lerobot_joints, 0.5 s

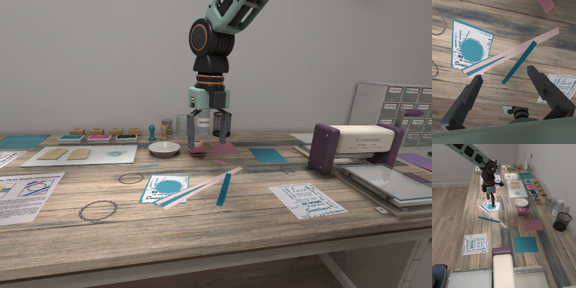R joints -19 48 9 86 -9 47 11, 594 269 123, 0 0 -100, 36 -93 0, 80. Torso joints 130. Camera 53 380 306, 92 -23 -33, -22 -97 6
{"j1.pos": -19.4, "j2.pos": 47.8, "j3.pos": 9.3, "j4.pos": 85.9, "j5.pos": -9.5, "j6.pos": 47.4, "j7.pos": 11.3, "grip.pos": 100, "t1.pos": 130.0}

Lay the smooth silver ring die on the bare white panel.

{"j1.pos": -26.0, "j2.pos": 61.4, "j3.pos": 13.8, "j4.pos": 66.9, "j5.pos": -15.3, "j6.pos": 53.2, "j7.pos": -2.1, "grip.pos": 24, "t1.pos": 130.0}
